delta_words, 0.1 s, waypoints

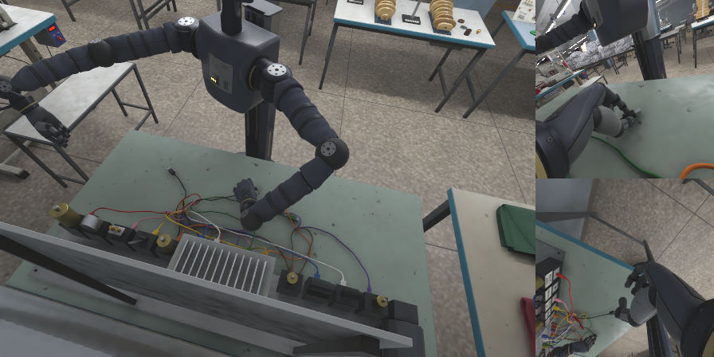R -679 709 620, 84 34 -41, -31 94 15, 10, tips 18 29 107, 18 65 108, 6 43 74, -10 41 66, -22 40 59. L -14 845 529, 13 87 48, 40 40 -82, 0, tips 18 -36 123, 17 -58 125, 6 -45 63, -10 -42 56, -22 -41 51. Base. Camera 862, 4 82 57, 100 -5 0

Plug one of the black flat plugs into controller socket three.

R near 1 tipaway 0t500500499i500501500m500500500r500500500l500500500 L right 0 tipaway 0 close 1t500499497i502508496m500500500r500500500l501501501 B500500500
